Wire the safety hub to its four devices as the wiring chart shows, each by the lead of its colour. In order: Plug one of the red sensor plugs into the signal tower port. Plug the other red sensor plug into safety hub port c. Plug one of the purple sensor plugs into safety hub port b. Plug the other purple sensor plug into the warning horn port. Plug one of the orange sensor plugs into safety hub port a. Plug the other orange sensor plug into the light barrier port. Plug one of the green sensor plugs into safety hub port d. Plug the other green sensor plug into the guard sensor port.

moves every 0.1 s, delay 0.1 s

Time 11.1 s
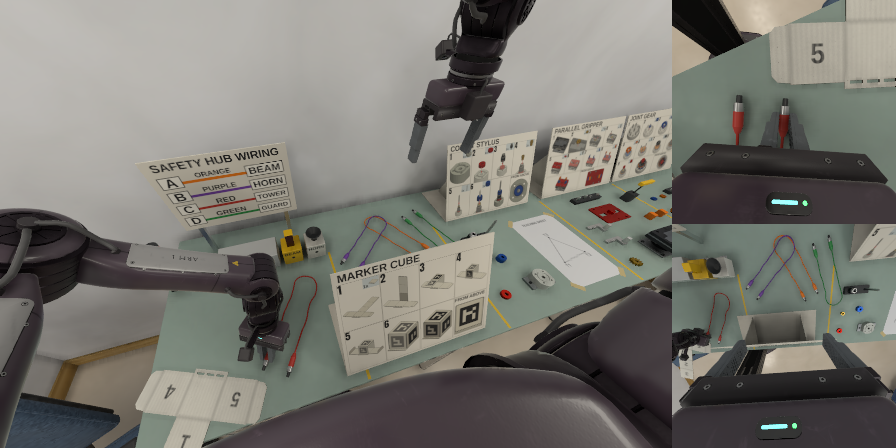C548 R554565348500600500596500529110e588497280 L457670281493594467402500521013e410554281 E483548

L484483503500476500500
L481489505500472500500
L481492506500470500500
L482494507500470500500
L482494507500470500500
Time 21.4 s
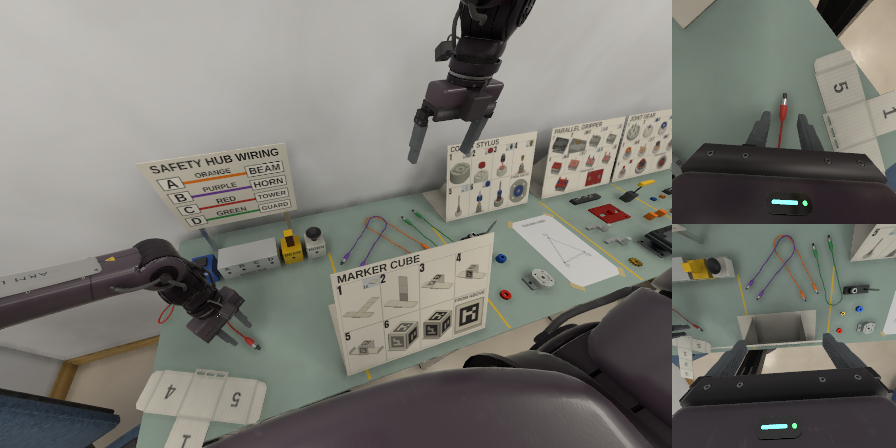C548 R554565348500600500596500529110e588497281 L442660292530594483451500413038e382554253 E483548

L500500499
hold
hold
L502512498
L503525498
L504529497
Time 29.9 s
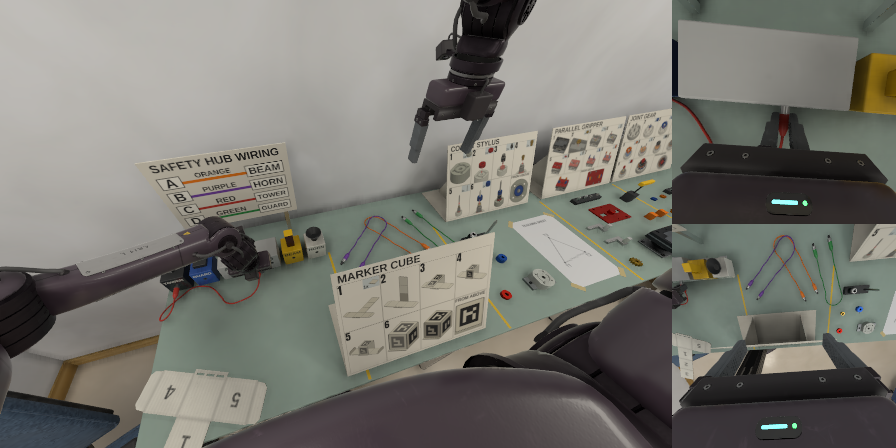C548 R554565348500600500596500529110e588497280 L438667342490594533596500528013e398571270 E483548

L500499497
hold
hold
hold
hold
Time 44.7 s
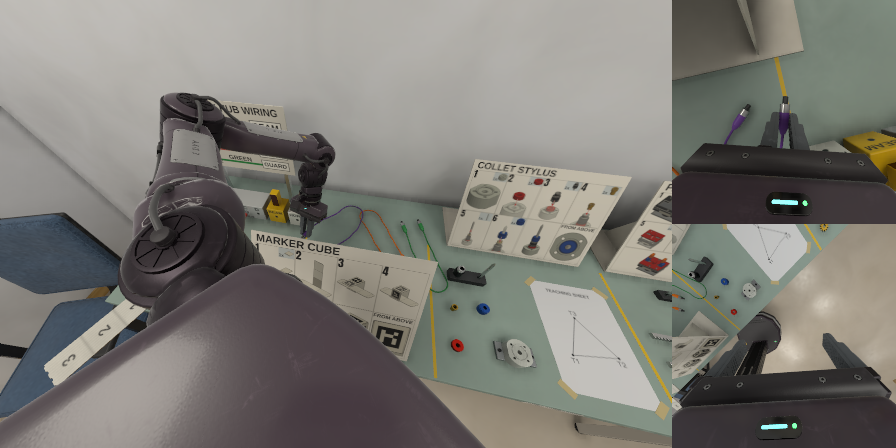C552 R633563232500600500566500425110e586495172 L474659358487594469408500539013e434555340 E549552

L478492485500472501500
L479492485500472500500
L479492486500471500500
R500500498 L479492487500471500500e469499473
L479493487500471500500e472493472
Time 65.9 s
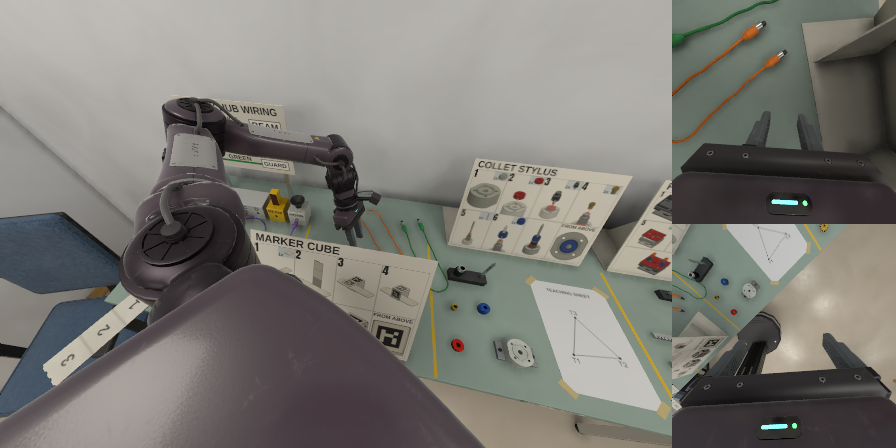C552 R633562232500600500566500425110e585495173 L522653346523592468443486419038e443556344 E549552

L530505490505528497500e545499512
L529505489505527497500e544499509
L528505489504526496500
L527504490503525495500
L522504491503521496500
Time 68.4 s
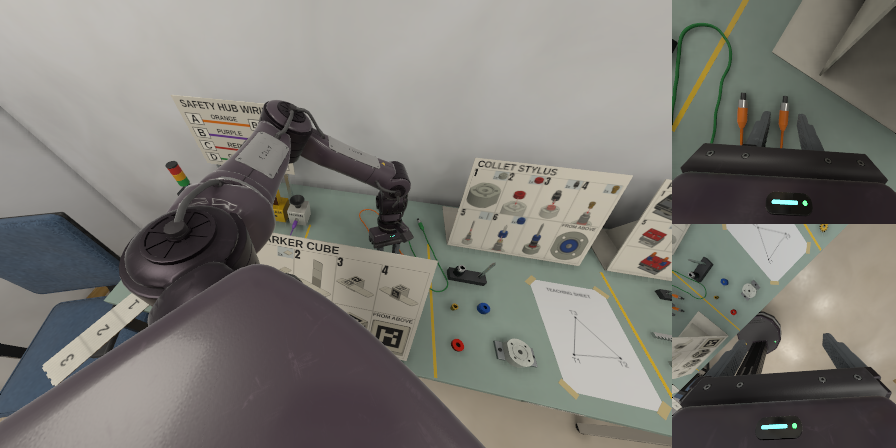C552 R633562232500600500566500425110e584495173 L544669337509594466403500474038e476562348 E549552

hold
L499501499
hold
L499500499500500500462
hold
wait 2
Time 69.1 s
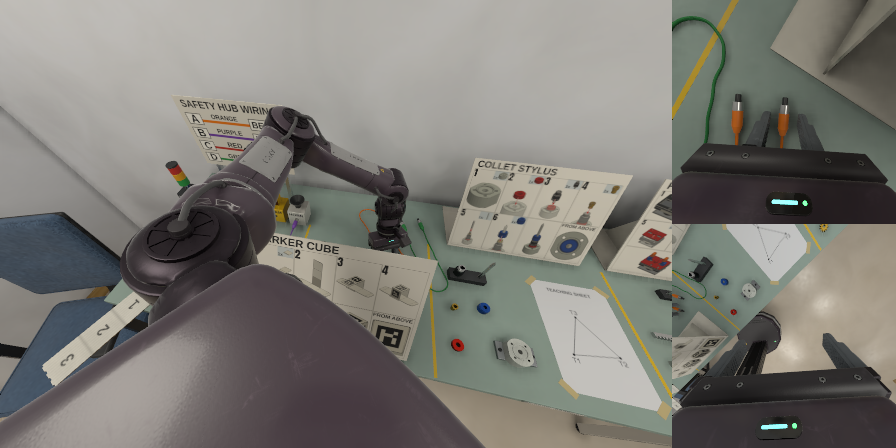C552 R633562232500600500566500425110e584495173 L544672336509594467403500474038e476563348 E549552

hold
hold
hold
hold
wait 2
L498486500500499500500e499490501
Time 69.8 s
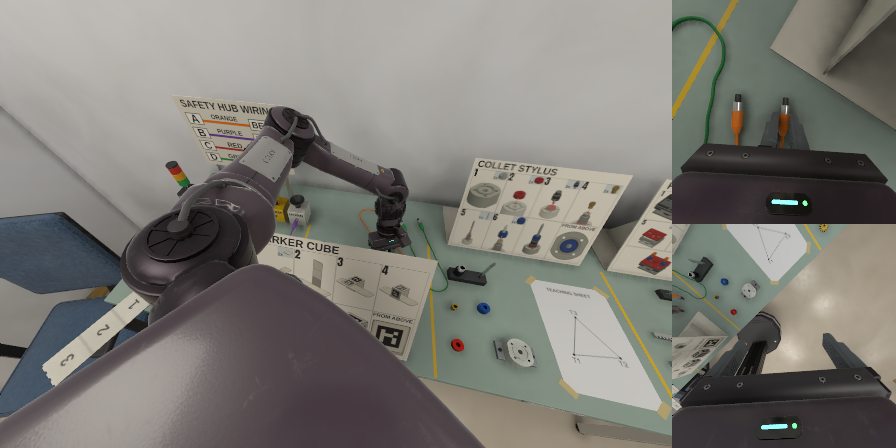C552 R633562232500600500566500425110e584495173 L544672336509594467403500474013e476563348 E549552

L494473501500497500500
L479473505501489500500
L462481508500481500500
L452487511499477500500
L450490512500475500500
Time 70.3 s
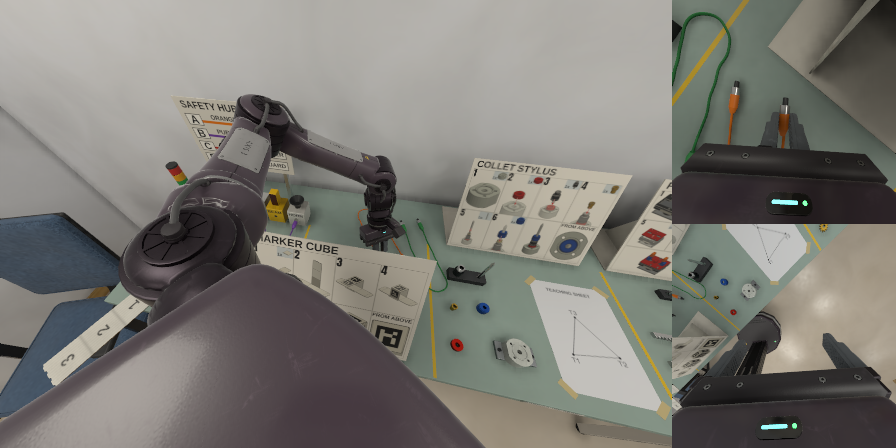C552 R633562231500600500566500425110e584495173 L533661339516594470411500455013e454558347 E549552

L450492512500475500500
L451492512500475500500
L452492512500475500500
L451492512500475500500
L450493512500475500500
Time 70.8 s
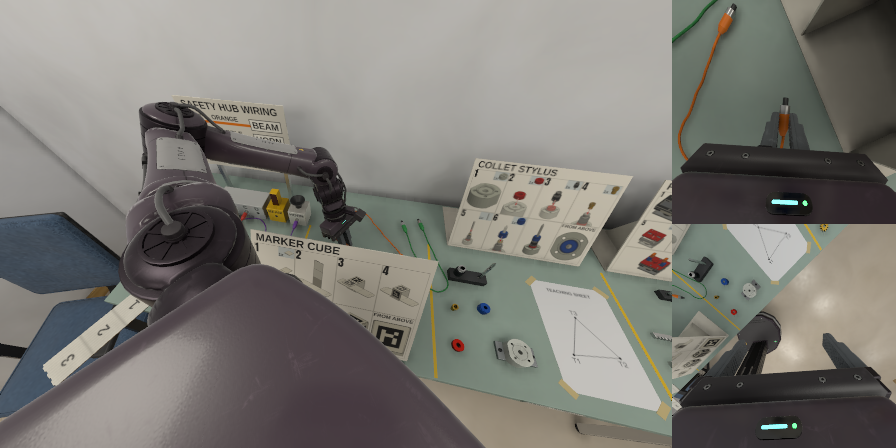C552 R633562232500600500566500425110e585495173 L506657347529594481442501418013e422557333 E549552

L450493512499475500500
L450494513499475501500e466503461
L450495513500475501500
L450496513500474500500
L449497513500474500500
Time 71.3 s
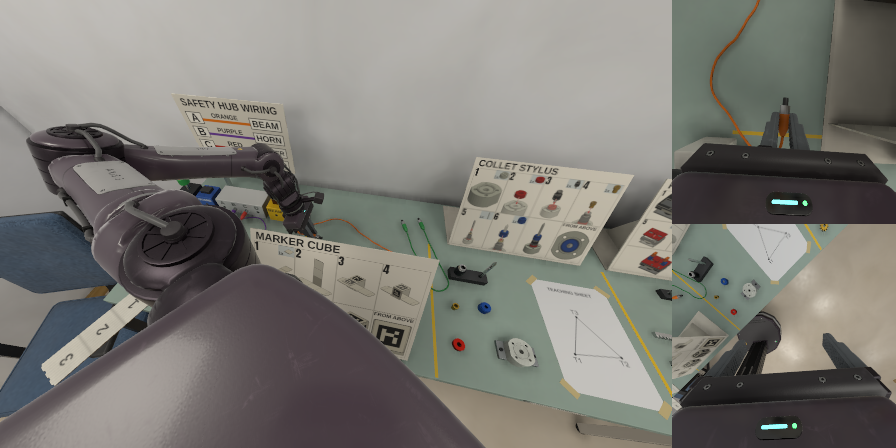C552 R633561232500600500566500425110e585494174 L478653355534594496488500401013e403555311 E549552

L449498513501475500500e483501464
L449499513501475501500e486504467
L448500512500474500500
L448500512500475500500
L448501513500475500500
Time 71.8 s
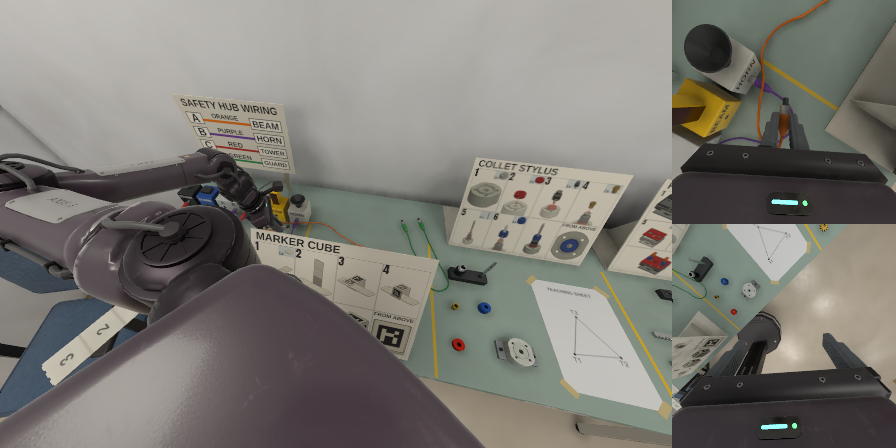C552 R633561232500600500566500425110e585495174 L453653362533594511532500405013e396556295 E549552

L448502513500474501500e496506483
L448503513500474501500
L448503512501475500500
L447504512501475500500
L447503512500475501500
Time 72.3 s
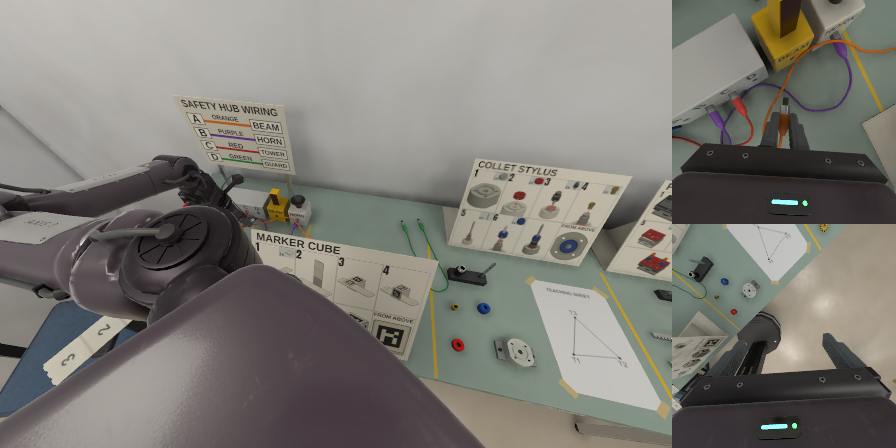C552 R633562232500600500566500425110e586495174 L421656370523594526576500435013e394559285 E549552

L448503512500475501500e501509498
L449504512501475501500
L456507512500479501500
L466509513500484500500
L481512513501490500500
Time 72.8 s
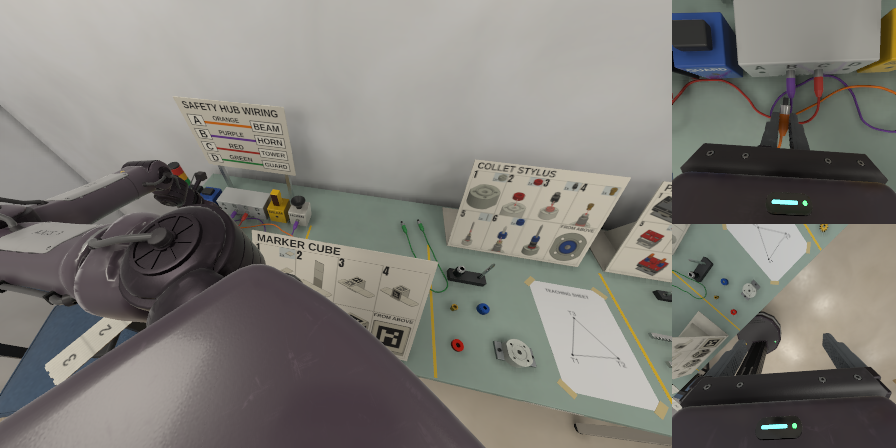C552 R634563232500600500566500425110e586495173 L396659377510594533596500470013e395564286 E549552

L494514512501496501500
L501510509500499501500
L501506505
hold
hold
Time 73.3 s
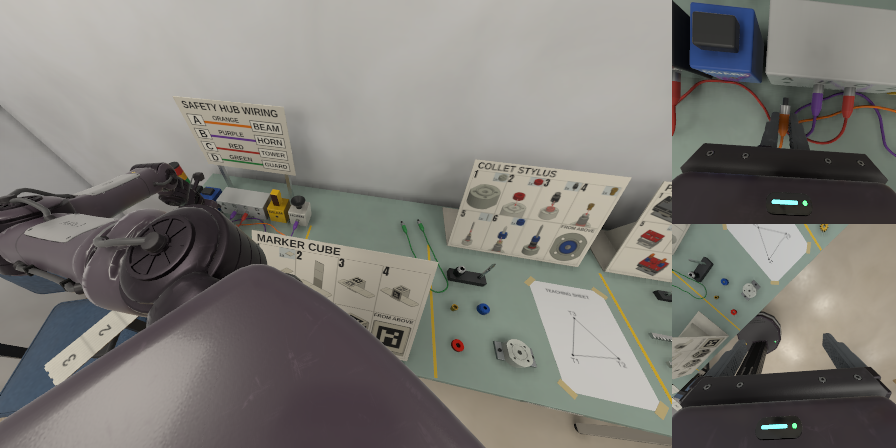C552 R634563232500600500566500425110e586495173 L391666383507594534598500480013e397567293 E549552

hold
hold
L501499499
L502499499
hold
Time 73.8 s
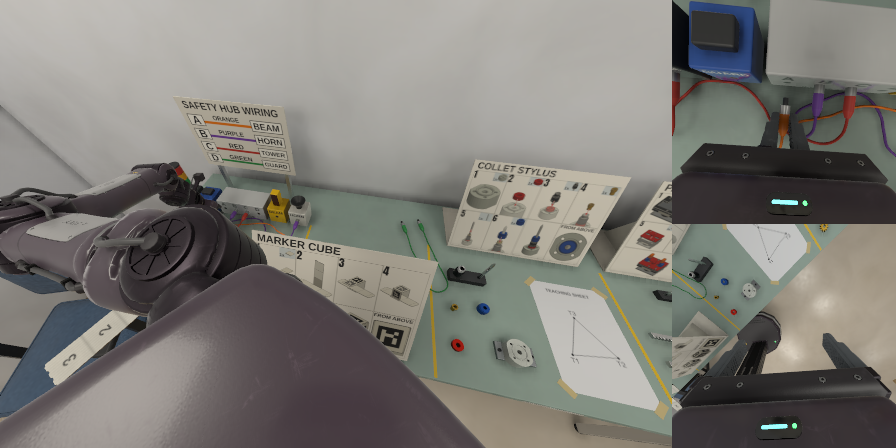C552 R634563232500600500566500425110e586495173 L392666383507594534598500479013e397567293 E549552

hold
hold
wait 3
L500499504
L501499510
L502499510
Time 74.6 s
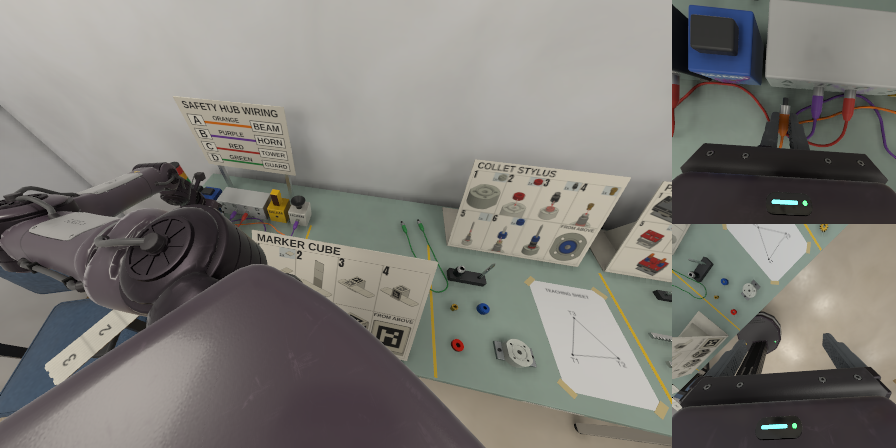C552 R634563232500600500566500425110e586495173 L392666386507594534598500479013e398567296 E549552

L501499508
L501499506
L501499506
L501498507
L501499509
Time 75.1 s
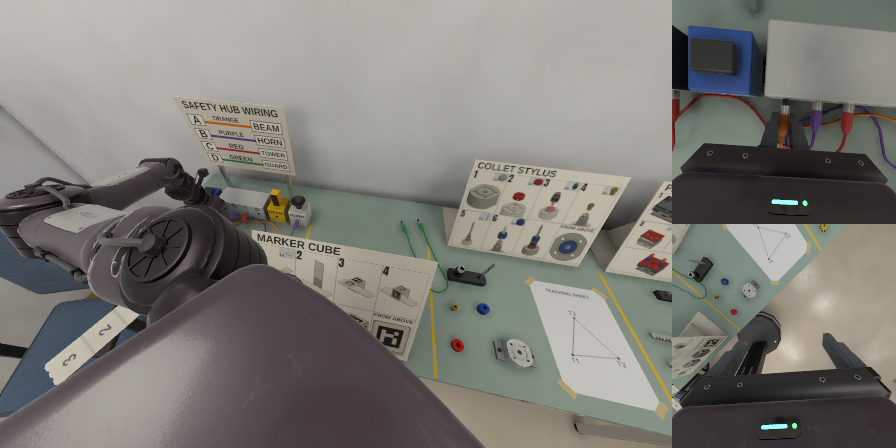C552 R634563232500600500566500425110e586495173 L393666389507594533598500479013e399567299 E549552

L502499510
L502499511
hold
L501499510
hold
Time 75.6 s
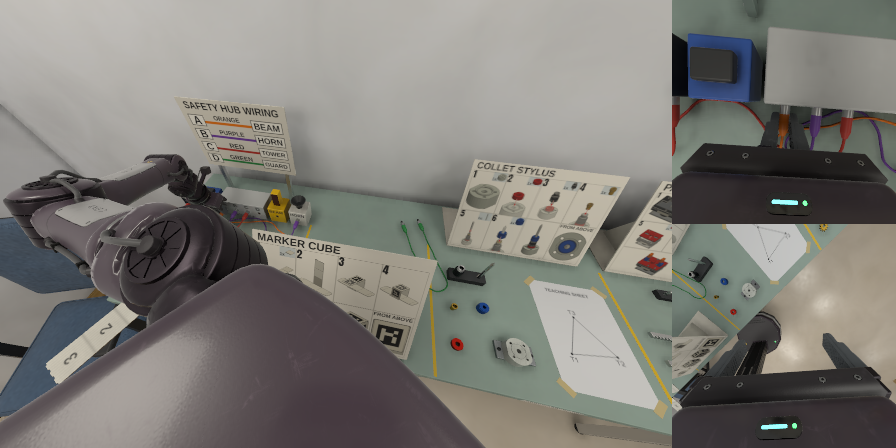C552 R634563232500600500566500425110e586495174 L393666392507594532598500479013e400567304 E549552

hold
hold
L500499502
L499499498
hold
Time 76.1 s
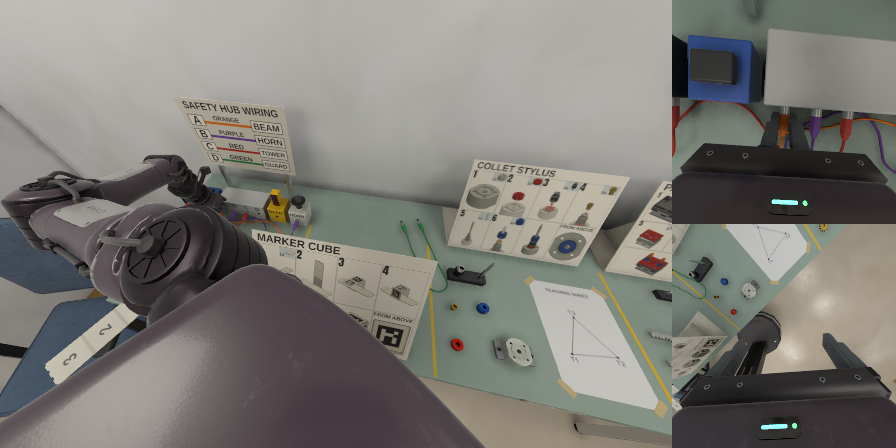C552 R634563232500600500566500425110e586495174 L393666391507594533598500479013e400567302 E549552

hold
hold
hold
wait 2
L499499497
L498499497
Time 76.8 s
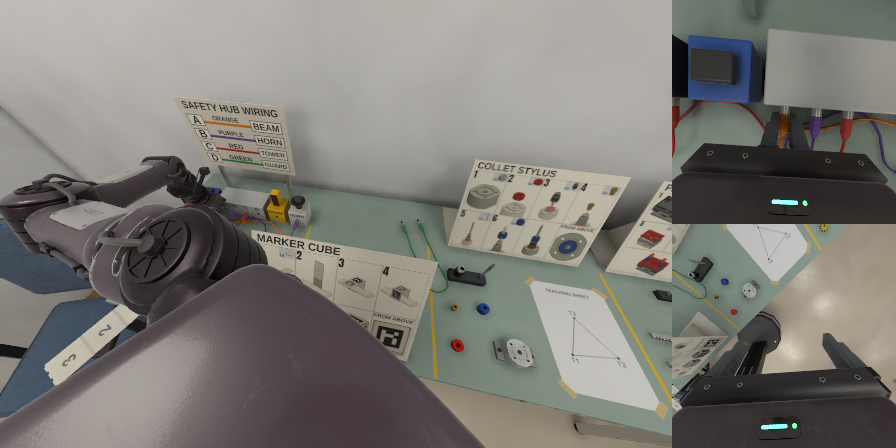C552 R634563232500600500566500425110e586495173 L393666391507594533598500479013e400567301 E549552

hold
hold
L498499497500499500517
hold
hold
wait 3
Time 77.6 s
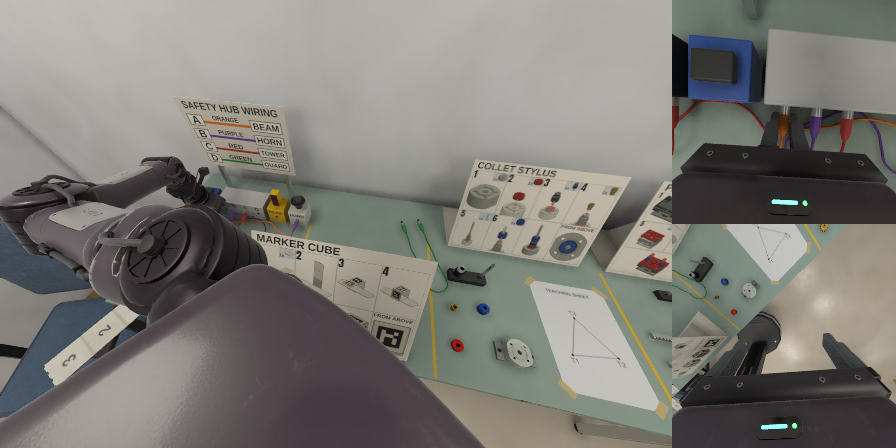C552 R633563232500600500566500425110e586495173 L393666391507594534598500479013e399568300 E549552

hold
hold
hold
L501499499
L501492496
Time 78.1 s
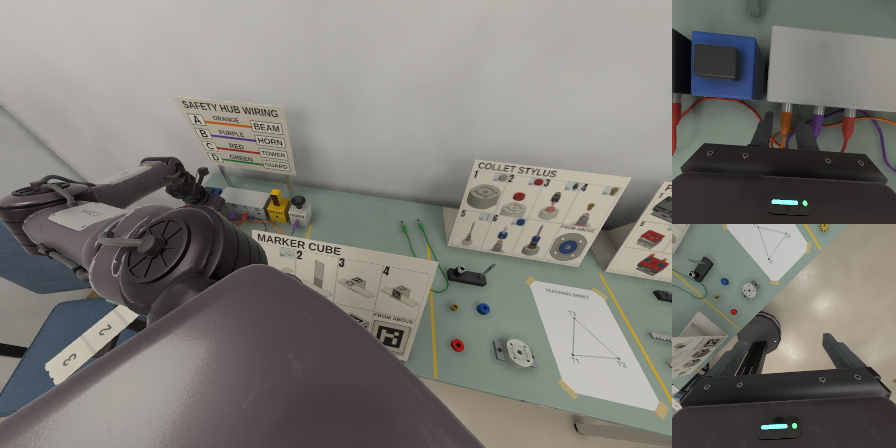C552 R634563232500600500566500425110e586495173 L393666390507594534598500480030e400568300 E549552

L500479491
L509473486500506500508e492492482
L526476482500514500500
L541481481500521500500
L549487482500524500500
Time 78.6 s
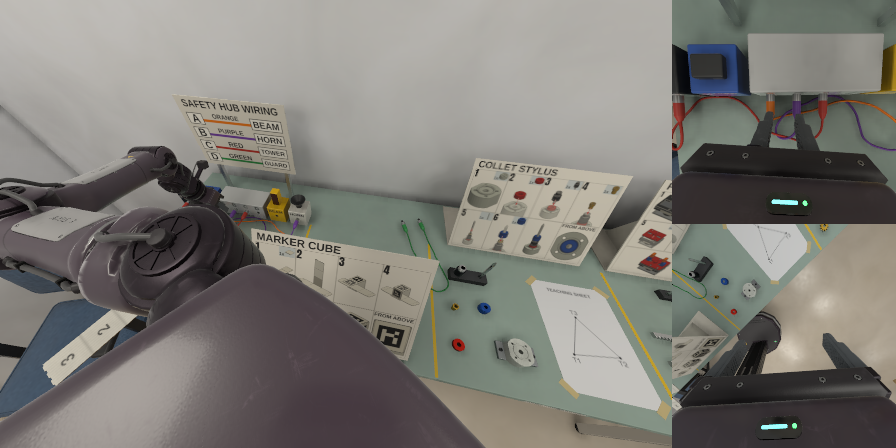C552 R634562232500600500566500425110e586495174 L400654384511594533594501466032e396563293 E549552

L552493482500526499500
L553494482500526499500
L553494481500526499500e500496504
L553495480500526500500e501498508
L552497481500526500500e503496511
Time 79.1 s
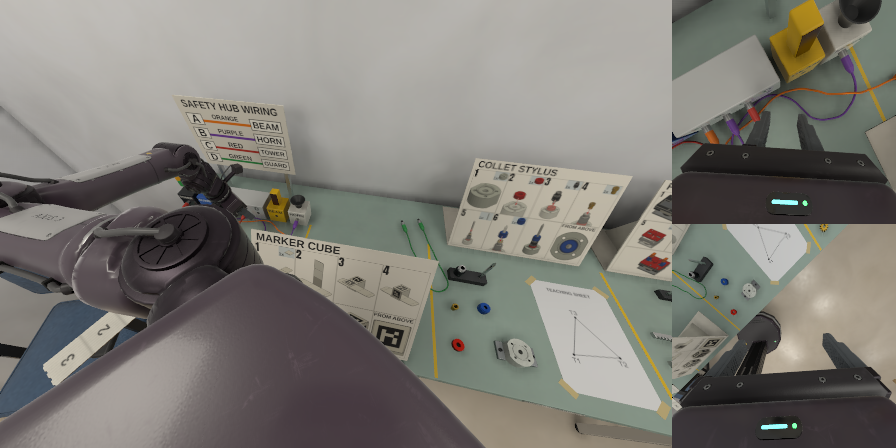C552 R634562232500600500566500425110e585495174 L429651375525594524567500426038e395558290 E549552

L551500481499526499500e504498518
L552502480499527499500
L552503481500526500500
L551504481500526500500
L550507480500526499500
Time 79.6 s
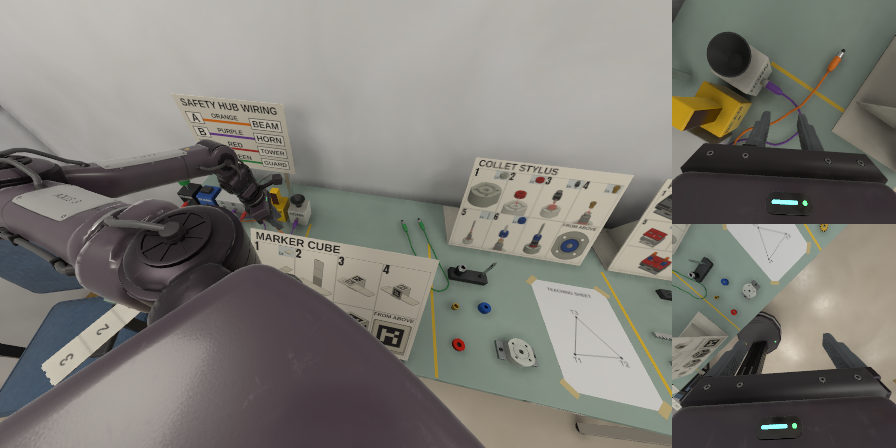C552 R633561232500600500566500425110e585494174 L460652364533594506518500402038e399555303 E549552

L549507480500525499500
L547507482500524500500
L541506484500522500500
L531505487500517500500
L520503491500511500500
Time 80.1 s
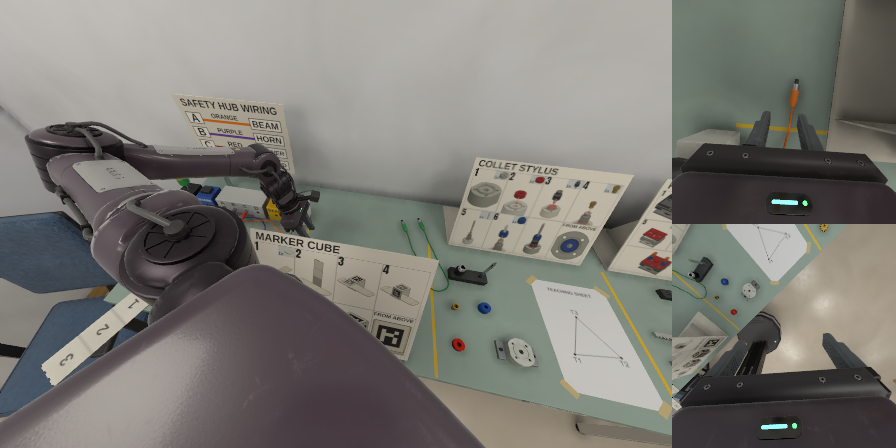C552 R633561232500600500566500425110e585494174 L482655356534594492478500402038e407555317 E549552

L511501494500506500500
L505499496500503499500
L502499498
hold
hold
hold
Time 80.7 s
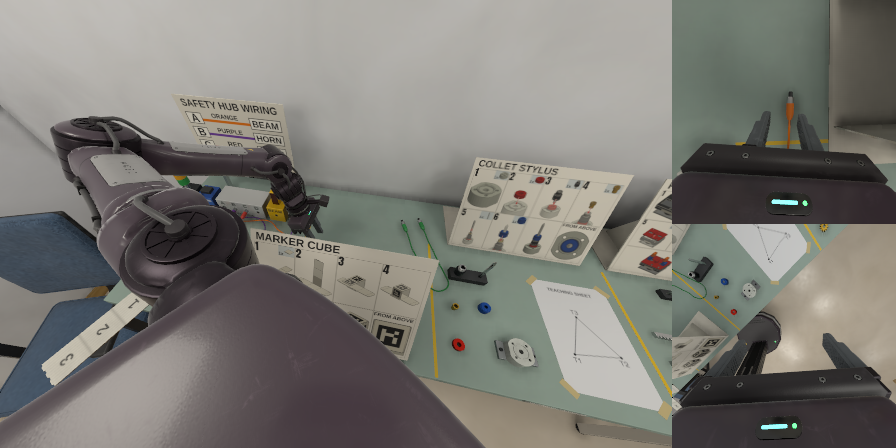C552 R633561232500600500566500425110e585494174 L487656354533594489470500405038e411555322 E549552

hold
L500499499
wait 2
Re504495499 L503510494502499504500e511494512
L505522489503497508500
L505526489502497508500
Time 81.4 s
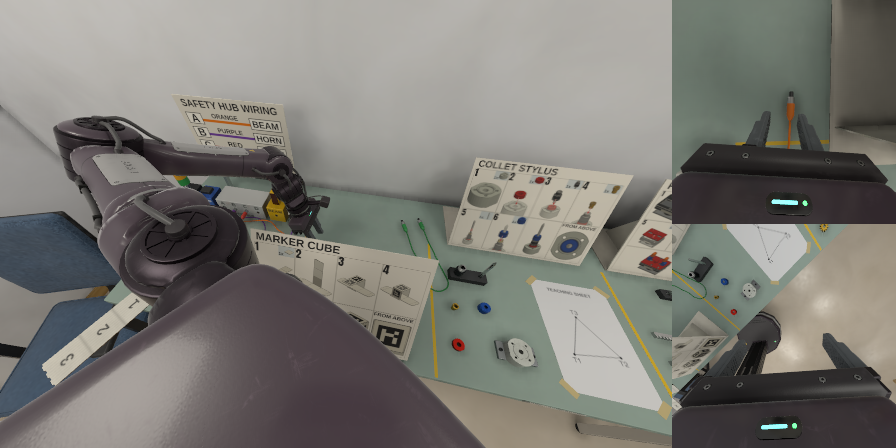C552 R633563232500600500566500425110e586495173 L488661353530595491471500404038e415556326 E549552

L504524492502498505500
L503517496
L500512497
L499505499500500500500
hold
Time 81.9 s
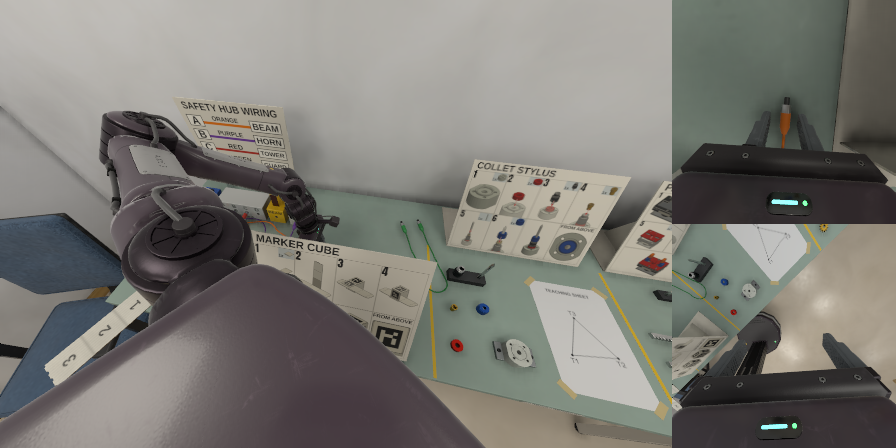C552 R633563232500600500566500425110e585495173 L490672350524597494473500404038e419557331 E549552

hold
L501499499500500500462
hold
hold
hold
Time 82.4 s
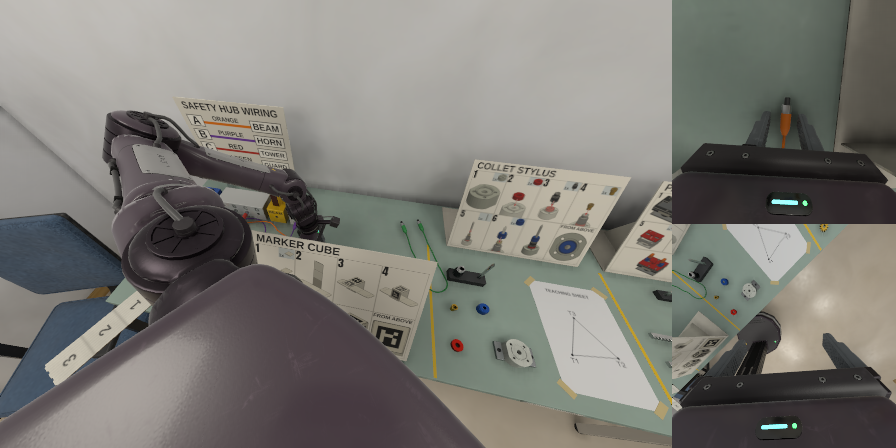C552 R633563232500600500566500425110e585495173 L490672350524597493473500404038e420557331 E549552

hold
hold
hold
hold
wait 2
L499486499
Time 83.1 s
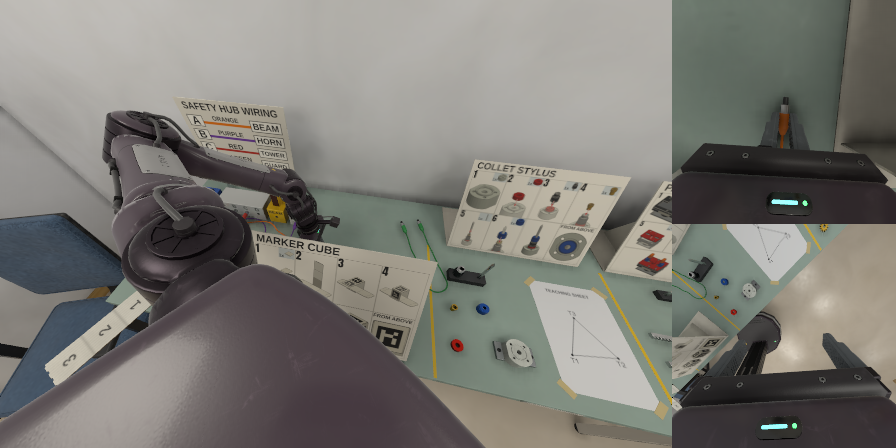C552 R633563232500600500566500425110e585495173 L490672350524597493473500404013e420557331 E549552

L497474500500497500500
L488472503500488499500
L480476505500479499500
L475481507500474499500
L474486509500473498500e479499473
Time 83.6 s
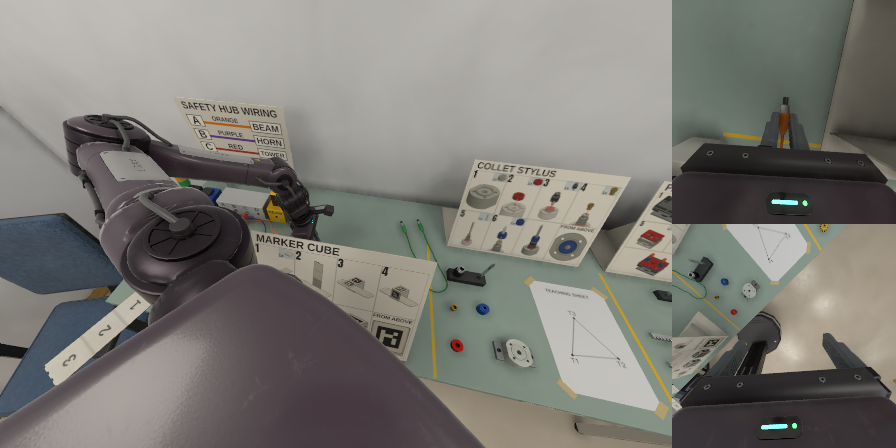C552 R633563232500600500566500425110e585495173 L485661352525597498491500400013e411555323 E549552

L474488510500472498500e481500473
L474490509501472499500e484501473
L473492508501473499500e486500475
L472494508501473499500e488500477
L472496509501472499500e491502479
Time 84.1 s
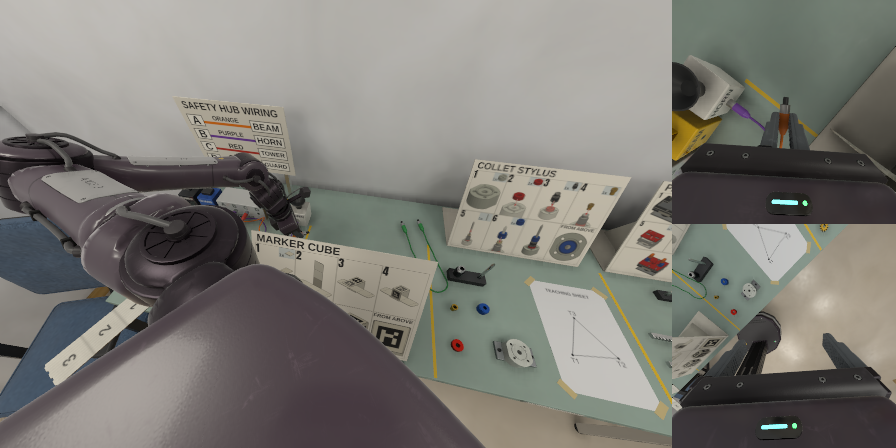C552 R633563232500600500566500425110e586495173 L469655358525596513547500412013e400554304 E549552

L472499509501472499500
L471502509502473499500
L470504509502473499500
L470506509502473499500
L471507509502473500500e497507491
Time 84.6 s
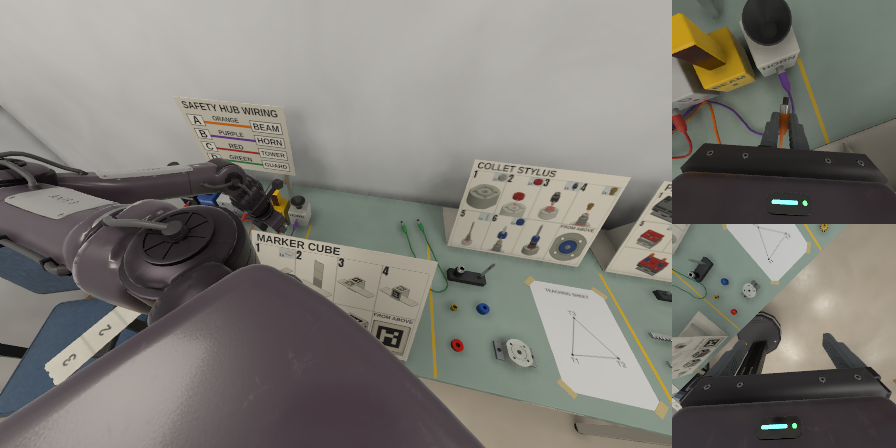C552 R633563232500600500566500425110e586495173 L455656363518595526582500443013e397555297 E549552

L475509510502476500500
L480512511501481500500
L490515512501489500500
L498515512
L501511508
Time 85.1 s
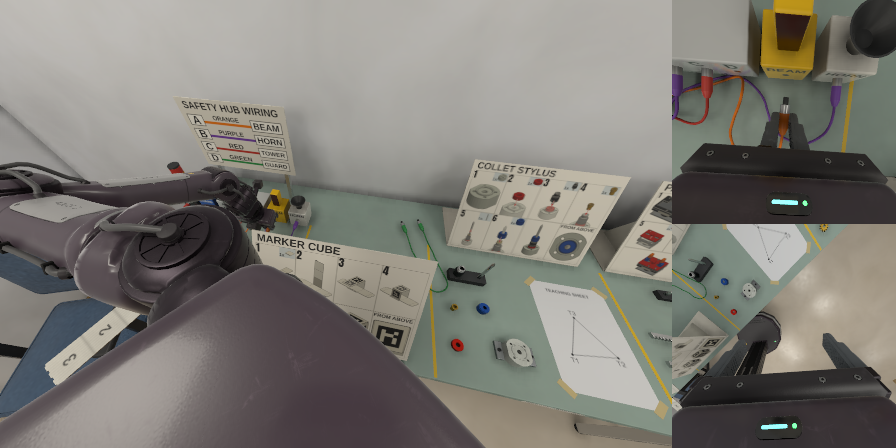C552 R633563232500600500566500425110e586495173 L443662370507594533598500479013e397558297 E549552

L501505504500500500500
L500501500
hold
L500499498
hold
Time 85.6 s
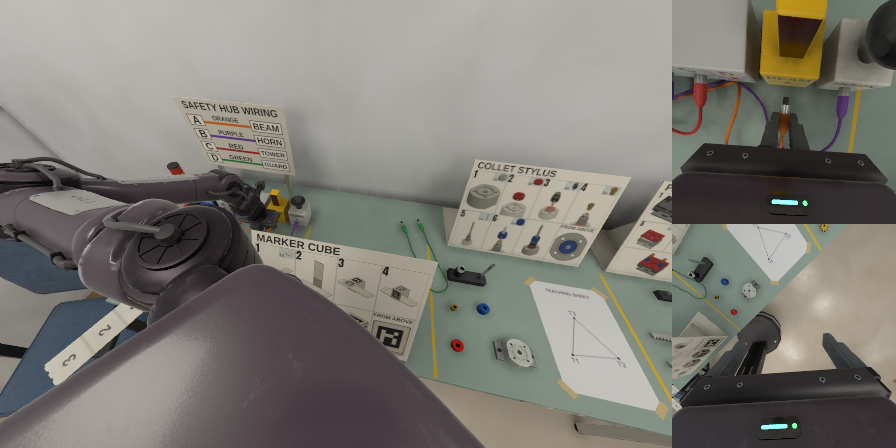C552 R633563232500600500566500425110e586495173 L443666372506594533598500480013e398559301 E549552

hold
hold
hold
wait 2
L500499499
hold
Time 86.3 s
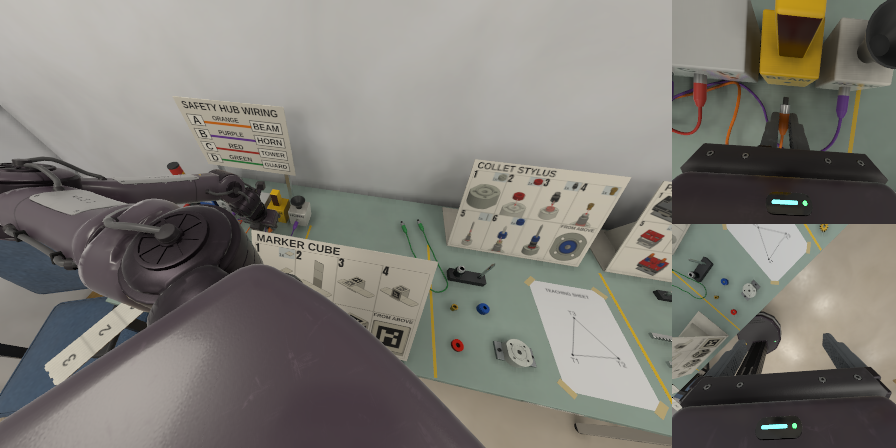C552 R633563232500600500566500425110e586495173 L443666372506594533598501480013e398559301 E549552

hold
L501499504
L503499509
L503499510
L502499508
L501498506
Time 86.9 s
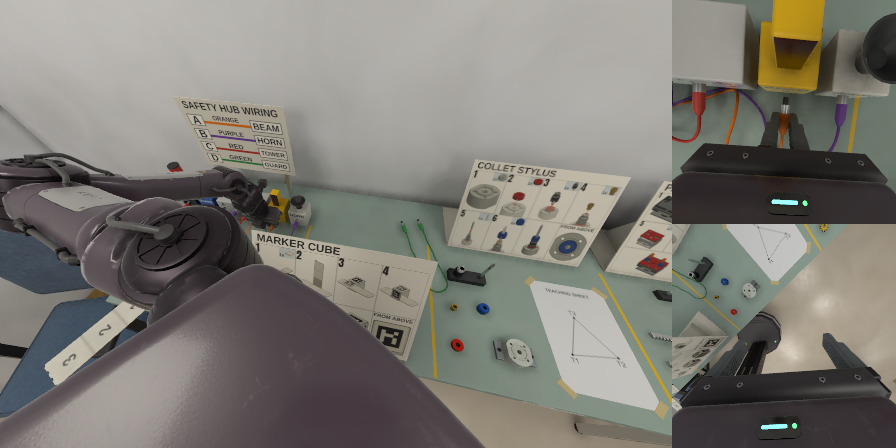C552 R633563232500600500566500425110e586495173 L444666376506594533598500480013e400559304 E549552

L501498506
L502499507
L502499509
L502499510
L503499511
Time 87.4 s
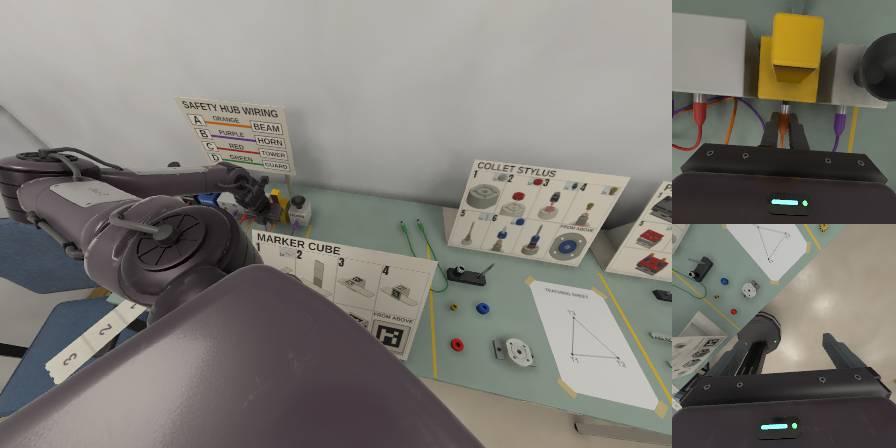C552 R633563232500600500566500425110e586495174 L445666379506595532598500480013e401559308 E549552

L502499511
L502500510e501505501
Le500504499
hold
hold
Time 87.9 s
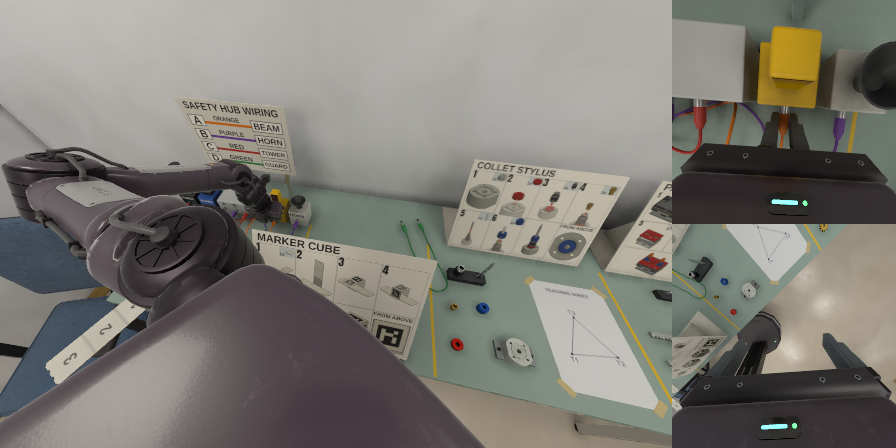C551 R634563232500600500566500425110e586495175 L445666381506595531598501480013e402560309 E549552

L501499502
L500499498
L500499498
L500499498
hold
